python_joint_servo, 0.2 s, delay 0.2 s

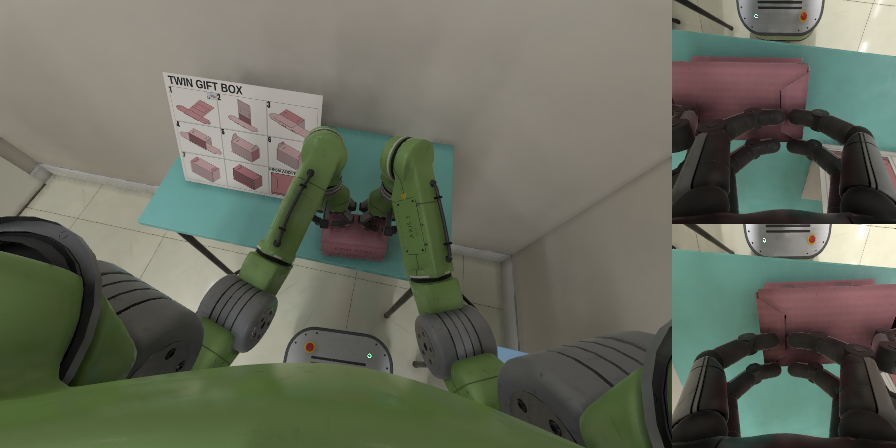R joints -20 -27 77 65 121 151 48, 427 -62 897, 0 5 -100, 0 100 5, 7, tips 18 -12 131, 18 11 131, -18 11 131, -18 -11 130. L joints -20 -30 84 58 60 -144 -12, 427 61 896, 0 -5 -100, 0 100 -5, 2, tips 18 11 130, 18 -7 129, -18 -11 130, -18 11 130. Torso joints 696. Base. Camera 93 9 1523, 45 6 -89, 13 -99 0
right.servo_j([-0.341, -0.471, 1.346, 1.129, 2.103, 2.630, 0.842])
right.gripper.move(0.007)
right.move_thumb(0.018, -0.012, 0.131)
right.move_index(0.018, 0.011, 0.131)
right.move_middle(-0.018, 0.011, 0.131)
right.move_ring(-0.018, -0.011, 0.130)
left.servo_j([-0.343, -0.528, 1.468, 1.013, 1.048, -2.518, -0.214])
left.gripper.move(0.002)
left.move_thumb(0.018, 0.011, 0.130)
left.move_index(0.018, -0.007, 0.129)
left.move_middle(-0.018, -0.011, 0.130)
left.move_ring(-0.018, 0.011, 0.130)
torso.move(0.696)
base.move(0.000, 0.000, 0.000)

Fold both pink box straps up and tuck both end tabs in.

right.servo_j([-0.320, -0.464, 1.308, 1.161, 2.160, 2.617, 0.851])
right.move_thumb(0.018, -0.013, 0.132)
left.servo_j([-0.324, -0.539, 1.449, 1.036, 1.064, -2.481, -0.239])
left.gripper.move(0.006)
left.move_thumb(0.018, 0.012, 0.132)
left.move_index(0.018, -0.011, 0.131)
left.move_middle(-0.018, -0.012, 0.130)
left.move_ring(-0.018, 0.012, 0.130)
